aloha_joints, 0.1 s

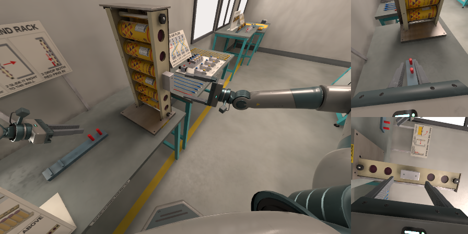R joints 95 68 -117 121 -96 -20 -94, 624 -178 296, 60 80 0, 0 0 100, 110. L joints 97 82 -113 111 -73 32 -31, 591 399 139, 50 -51 -70, -72 -70 -1, 34. Torso joints 699. Base. Camera 132 -16 624, 67 -14 -73, -21 -98 0
[1.701, 1.431, -1.976, 1.933, -1.271, 0.565, -0.540, 0.26, 1.661, 1.183, -2.038, 2.117, -1.674, -0.347, -1.641, 0.86, 0.699, 0.000, 0.000, 0.000]

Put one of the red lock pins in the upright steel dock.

[1.625, 1.477, -1.989, 1.911, -1.188, 0.523, -0.700, 0.26, 1.661, 1.181, -2.038, 2.114, -1.676, -0.347, -1.638, 0.86, 0.699, 0.000, 0.000, 0.000]
